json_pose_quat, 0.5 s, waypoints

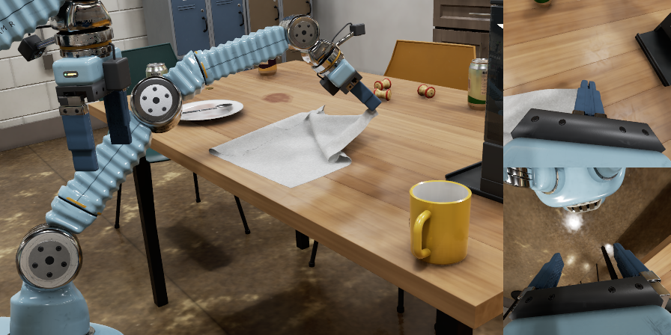R 313 13 207, 0 0 -100, 0 100 0, 94. L 637 601 102, 64 24 -73, 29 -95 -6, 2. Camera 680 -666 439, -23 91 -35, 97 21 -8
{"right": {"position": [0.313, 0.013, 0.207], "rotation": [0.001, 0.000, -1.000, 0.001], "gripper": 0.094}, "left": {"position": [0.637, 0.601, 0.102], "rotation": [0.082, -0.922, -0.127, -0.357], "gripper": 0.002}}

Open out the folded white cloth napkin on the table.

{"right": {"position": [0.312, 0.013, 0.207]}, "left": {"position": [0.700, 0.643, 0.063], "rotation": [0.090, -0.865, -0.136, -0.474], "gripper": 0.001}}
